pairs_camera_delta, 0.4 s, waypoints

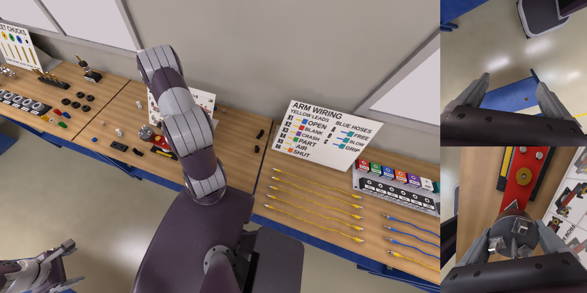R -182 -27 832, 1 49 87, -13 -86 49, 81. L -497 406 545, 0 49 87, 60 70 -39, 89. Base. Head -69 61. Camera 856, 0 -49 -87

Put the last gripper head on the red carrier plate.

R: position x=-30 y=+15 z=+19 rotation rx=+0.1 ry=-1.1 rz=-0.9 grip=-10 | L: position x=+1 y=+0 z=+0 rotation rx=+0.1 ry=+0.1 rz=+0.0 | base forward=+0 left=+0 turn_left=+0.0
